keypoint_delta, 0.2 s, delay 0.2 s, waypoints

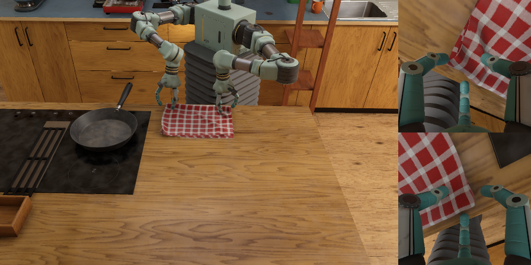R -138 943 1425, -11 97 -21, -53 12 84, 60, tips 0 -38 147, 33 19 147, -33 19 147. L 125 946 1413, 9 100 -1, -51 4 -86, 60, tips 0 38 147, 33 -19 147, -33 -19 147. Camera 980, 0 62 79, 100 -1 0

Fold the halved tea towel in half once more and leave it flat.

R500467498502500497498501505t500499500i500500500m500500500 L500471498498500497502499505t500501500i500500500m500500500
